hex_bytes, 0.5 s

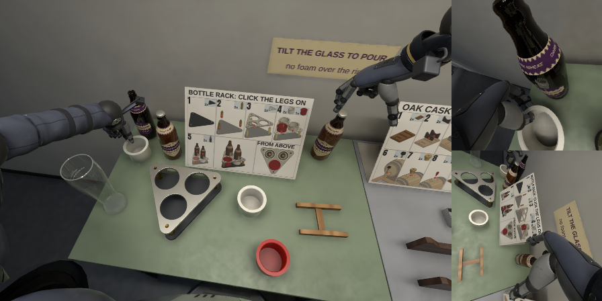R 318 363 365, 23 96 -15, -68 27 68, 96, tips 15 -12 123, 23 106 124, 6 106 125, -10 41 66, -21 39 60. L -372 670 536, 14 99 -9, 65 -16 -74, 7, tips 15 -36 125, 24 -59 125, 6 -57 126, -10 -41 66, -21 -39 60. Base. Head 9 54. Camera 1598, 0 81 58, 100 0 0

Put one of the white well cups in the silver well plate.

800800800800800800000800800800800800800800800800800800800800800800800800800800800800FFF82A6C576E7E388C7BD7F58937AE8018027D87FF7FE7ED800800800800800
